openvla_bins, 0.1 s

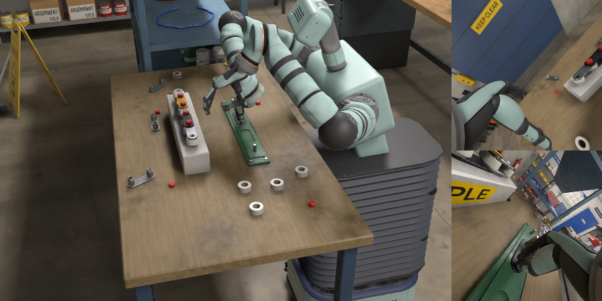R 52 -109 1864, 7 76 65, -20 -63 75, 0, tips 13 33 104, 20 45 106, 5 47 105. L 1 -114 1439, 4 84 53, 98 -14 14, 81, tips 13 10 103, 18 -89 104, 3 -90 105. Base. Camera 936, -4 -85 -53

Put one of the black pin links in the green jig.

128 128 128 128 128 128 0 127 121 130 129 132 129 128 130 129 128 128 128 128 128 128 255 128 128 128 128 128 128 128 128 128 128 128 128
